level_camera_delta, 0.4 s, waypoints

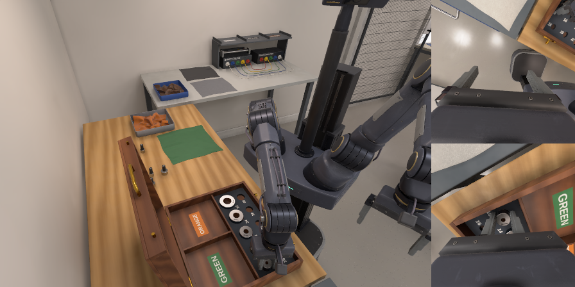R 170 740 386, 0 100 0, -100 0 -8, 30. L 439 549 368, 0 100 0, -70 0 71, 110. Base. Camera 772, 1 60 80, 100 -2 0

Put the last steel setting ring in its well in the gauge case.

R500500501500500500510 L500500500500500500500 B500500500
